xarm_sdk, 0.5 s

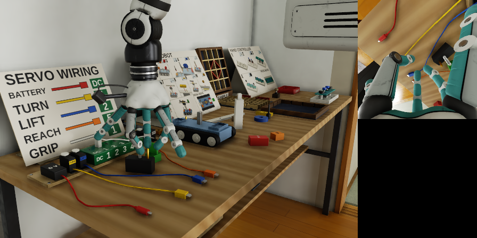R 445 280 99, -2 -1 -100, 33 -95 0, 30, tips 0 -23 147, 113 -37 129, 13 19 147, -14 19 147, -112 -36 129. Base. Camera -129 661 342, 75 -61 -26, -64 -77 0
arm.set_servo_cartesian([444.7, 280.2, 98.8, -180.0, 1.3, 19.0])
arm.set_gripper_position(160)
arm.move_thumb(0.0, -22.6, 146.8)
arm.move_index(112.7, -36.5, 129.3)
arm.move_middle(13.1, 18.9, 146.7)
arm.move_ring(-13.6, 18.7, 146.7)
arm.move_little(-112.5, -36.2, 129.5)
base.move(0.0, 0.0, 0.0)

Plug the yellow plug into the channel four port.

arm.set_servo_cartesian([354.9, 269.9, 53.1, -180.0, 0.4, 20.1])
arm.set_gripper_position(162)
arm.move_index(112.9, -36.5, 129.6)
arm.move_middle(12.9, 18.9, 146.7)
arm.move_ring(-13.5, 18.7, 146.7)
arm.move_little(-112.5, -36.0, 129.3)
